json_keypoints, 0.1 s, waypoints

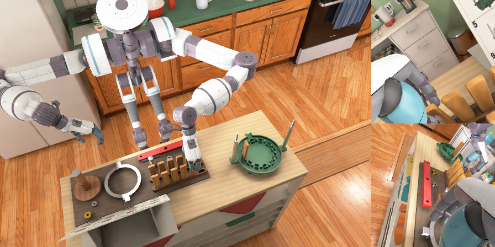R 490 -336 204, 0 0 -100, 35 94 0, 60, tips 21 18 153, 30 98 155, 6 98 154. L 768 76 136, 0 0 -100, -100 1 0, 15, tips 22 -40 153, 30 -76 154, 5 -75 154. Base. Camera 1389 -124 1252, -60 18 -78, 36 93 -6
{"right": {"points": [490.0, -336.1, 324.4, 475.8, -373.7, 204.4, 504.1, -299.0, 204.3], "thumb": [21.3, 17.9, 153.1], "index": [29.7, 98.1, 154.7], "middle": [5.9, 98.4, 154.2]}, "left": {"points": [768.5, 76.2, 256.2, 750.8, 76.2, 136.3, 785.9, 75.8, 136.2], "thumb": [21.6, -39.8, 153.0], "index": [30.2, -75.8, 154.4], "middle": [5.4, -74.7, 154.3]}, "base": [0.0, 0.0, 0.000]}

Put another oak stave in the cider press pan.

{"right": {"points": [489.6, -336.5, 324.7, 475.9, -374.2, 204.8, 503.6, -299.2, 204.7], "thumb": [21.5, 17.8, 153.1], "index": [29.7, 97.2, 154.4], "middle": [5.9, 98.9, 154.0]}, "left": {"points": [768.2, 76.8, 256.3, 754.1, 76.2, 136.3, 782.2, 76.0, 136.3], "thumb": [21.6, -43.7, 153.0], "index": [30.2, -71.9, 154.4], "middle": [5.5, -69.8, 154.2]}, "base": [-0.7, 0.7, 0.000]}
